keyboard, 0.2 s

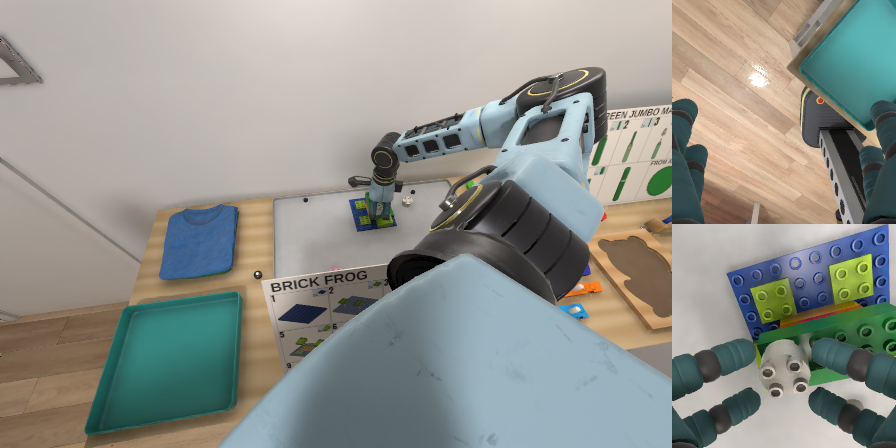R 124 616 482, 0 100 0, 9 0 100, 30, tips 19 -23 109, 19 23 109, -19 23 109, -19 -23 109. L -528 306 -56, 0 100 0, 67 0 74, 112, tips 19 66 131, 19 -66 131, -19 -66 131, -19 66 131. Base. Head -48 55. Camera 676, 0 82 57, 100 0 0

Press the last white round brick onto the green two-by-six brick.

R> d3 r14 w2
